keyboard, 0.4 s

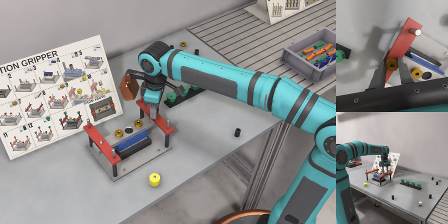R -5 916 894, 0 100 0, -20 0 -98, 26. Base. Camera 1031, 3 72 70, 100 -4 0

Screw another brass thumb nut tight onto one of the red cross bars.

> e48 x12
